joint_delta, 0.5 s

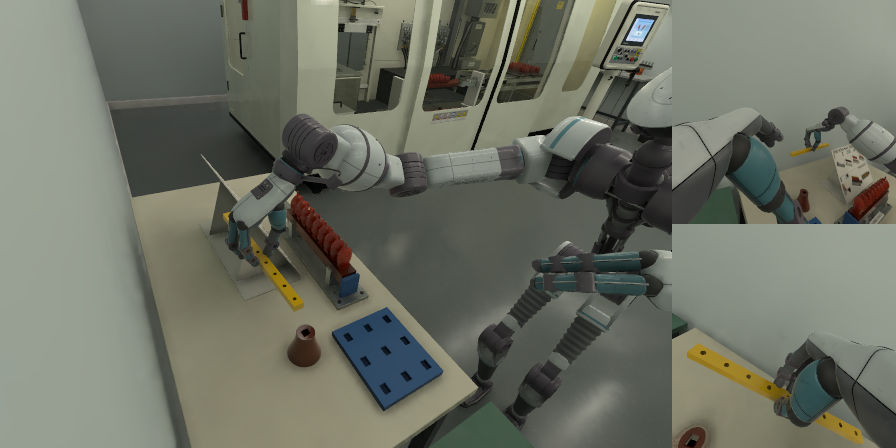R joints 102 30 -38 61 42 -83 15, 1000 -331 290, 2 -1 -100, 100 -3 2, 13, tips 21 39 153, 35 72 155, 8 74 154. L joints 81 40 -19 114 78 -67 42, 711 103 455, 7 -76 -65, -89 25 -39, 119, tips 21 14 152, 30 -130 154, 6 -130 154. Torso joints 445. Base. Camera 1212 187 769, -50 -64 -58, -82 56 9

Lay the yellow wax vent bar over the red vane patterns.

R437618548672557427527487t507537484i495481492m500483492 B500500500
